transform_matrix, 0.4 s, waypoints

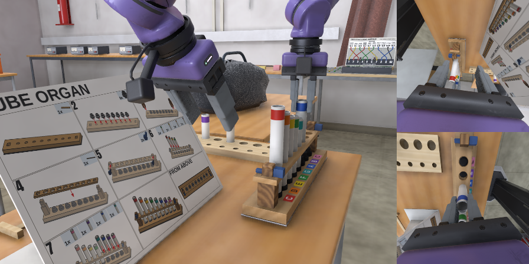R 348 -173 171, 0 0 -100, -96 -27 0, 24. L 380 180 216, -7 -57 -82, 99 -11 0, 62. Base. Camera 117 603 330, 54 -80 -27, -83 -55 -2
right matrix: 0.274 -0.962 0.001 0.348 -0.962 -0.274 0.003 -0.173 -0.002 -0.002 -1.000 0.171; gripper: 0.024
left matrix: 0.089 0.994 -0.068 0.380 0.814 -0.112 -0.570 0.180 -0.574 -0.004 -0.819 0.216; gripper: 0.062
base: 0.000 0.000 0.000

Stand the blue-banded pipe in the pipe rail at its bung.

right matrix: 0.274 -0.962 0.002 0.347 -0.962 -0.274 0.003 -0.173 -0.002 -0.002 -1.000 0.159; gripper: 0.000
left matrix: 0.089 0.994 -0.068 0.380 0.814 -0.112 -0.570 0.180 -0.574 -0.005 -0.819 0.216
